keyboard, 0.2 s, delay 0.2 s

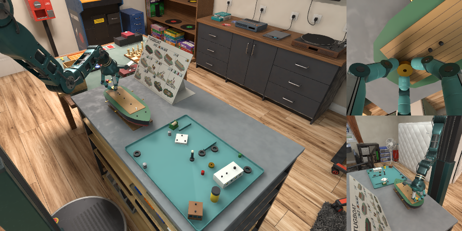R -342 649 1070, 0 100 0, -45 0 -89, 23, tips 0 -19 153, 19 11 152, -16 9 152. Base. Camera 1586, 0 63 78, 100 0 0

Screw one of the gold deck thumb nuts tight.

> e21 x19 thumb 0 9 -4 index -11 -6 -6 middle 10 -6 -6
